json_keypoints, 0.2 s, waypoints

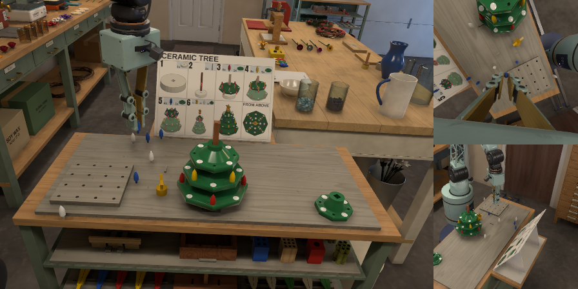R 523 -197 183, 3 2 -100, -82 58 -1, 13. Camera -282 -390 613, 85 -3 -52, 0 -100 6
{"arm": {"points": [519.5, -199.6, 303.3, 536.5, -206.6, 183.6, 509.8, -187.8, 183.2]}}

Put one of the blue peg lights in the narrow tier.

{"arm": {"points": [461.3, -297.8, 324.6, 475.1, -300.9, 204.6, 446.8, -294.7, 204.7]}}
